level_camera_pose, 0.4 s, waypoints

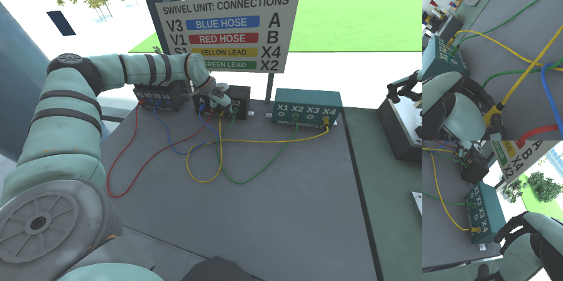R 369 273 273, 0 100 0, -43 0 90, 23, tips 14 15 91, 14 64 92, 6 37 62. L -14 416 473, -6 99 8, -95 -8 31, 1, tips 14 -28 90, 16 -46 91, 5 -37 53. Base. Head 36 39. Camera 457, -10 75 65, 99 13 0
R592568318500600500457500590023t500500500i500500500m500500500 L497604368494599508405492531001t500500500i500500500m500500500 B500500500 E500500

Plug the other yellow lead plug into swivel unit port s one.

L498604372496599512408492538000t503481490i505520484
